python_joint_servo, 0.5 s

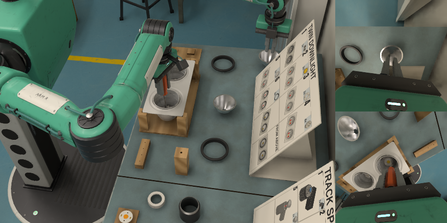R joints 98 29 -92 114 -84 89 -72, 490 -58 950, 2 0 -100, -39 -92 0, 25. L joints 86 20 -83 43 -97 91 -78, 806 251 881, 0 0 -100, 98 -17 0, 9. Torso joints 556. Base. Camera 738 -957 1868, -18 65 -74, 98 19 -6
right.servo_j([1.707, 0.500, -1.601, 1.983, -1.469, 1.557, -1.257])
right.gripper.move(0.025)
left.servo_j([1.498, 0.356, -1.449, 0.743, -1.687, 1.585, -1.363])
left.gripper.move(0.009)
torso.move(0.556)
base.move(0.000, 0.000, 0.000)

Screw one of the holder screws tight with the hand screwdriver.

right.servo_j([1.703, 0.503, -1.604, 1.982, -1.473, 1.555, -1.261])
right.gripper.move(0.000)
left.gripper.move(0.010)
